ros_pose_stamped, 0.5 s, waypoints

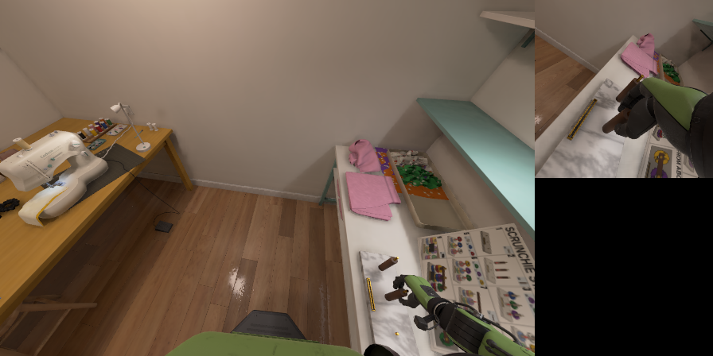R 282 -437 867, 0 1 -100, 99 -11 0, 23, tips 15 27 124, 24 66 125, 6 65 125, -10 40 66. Base. Head 5 48. Camera 128 6 1584, 67 6 -74, 9 -100 0
pose: {position: {x: 0.2819, y: -0.4373, z: 0.8668}, orientation: {x: -0.746, y: -0.666, z: -0.002, w: 0.002}}
gripper: {position: 0.0227}
thumb: {thumb_x: 0.0150, thumb_y: 0.0274, thumb_z: 0.1243}
index: {index_x: 0.0236, index_y: 0.0656, index_z: 0.1254}
middle: {middle_x: 0.0062, middle_y: 0.0646, middle_z: 0.1251}
ring: {ring_x: -0.0099, ring_y: 0.0397, ring_z: 0.0660}
base: {forward: 0.0000, left: 0.0000, turn_left: 0.000}
head: {pan: 0.086, tilt: 0.837}

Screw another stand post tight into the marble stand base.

pose: {position: {x: 0.2809, y: -0.4378, z: 0.8674}, orientation: {x: -0.856, y: -0.517, z: -0.001, w: 0.005}}
gripper: {position: 0.0005}
thumb: {thumb_x: 0.0194, thumb_y: 0.0640, thumb_z: 0.1086}
index: {index_x: 0.0209, index_y: 0.0468, index_z: 0.1191}
middle: {middle_x: 0.0053, middle_y: 0.0463, middle_z: 0.1162}
ring: {ring_x: -0.0099, ring_y: 0.0406, ring_z: 0.0614}
head: {pan: 0.087, tilt: 0.840}
